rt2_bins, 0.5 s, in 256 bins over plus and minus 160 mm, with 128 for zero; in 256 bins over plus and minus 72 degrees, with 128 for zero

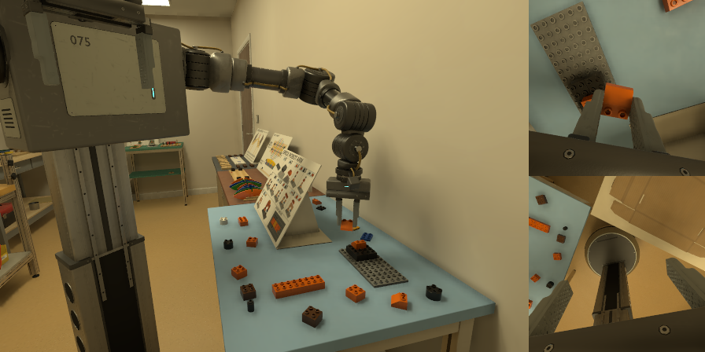R 363 -132 487, 0 0 -100, 0 -100 0, 110. L 494 400 127, 0 0 -100, -96 -28 0, 31. Camera 768 -316 439, -60 77 -23, 79 61 -3

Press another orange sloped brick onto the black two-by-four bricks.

0 128 128 128 128 128 128 0 154 159 106 128 128 177 210
